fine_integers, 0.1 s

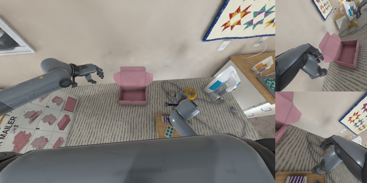R 371 -270 1069, 7 -3 -100, 89 -44 8, 73, tips 17 2 124, 28 91 124, 6 91 125, -17 91 121. L 513 206 1178, 10 -11 -99, -69 71 -14, 32, tips 17 -22 124, 26 -71 124, 6 -71 125, -15 -71 121. Base. Head -5 59. Camera 118 -5 1662, 51 -4 -86, -8 -100 0
37147,-26975,106913,26111,16227,645,7310,1664,172,12353,2764,9133,12445,560,9131,12462,-1659,9150,12084,51310,20589,117798,-11554,28585,-2093,3176,1687,-2239,12380,2569,-7075,12449,560,-7057,12479,-1476,-7127,12070,0,0,0,-786,10324

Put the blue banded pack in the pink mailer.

33491,-29474,102802,27342,14758,310,7329,1676,162,12353,2800,9148,12445,560,9200,12464,-1702,9120,12081,51305,20571,117797,-11554,28581,-2090,3158,1699,-2249,12382,2605,-7143,12449,560,-7052,12483,-1489,-7064,12064,1,-1,2,-771,10306
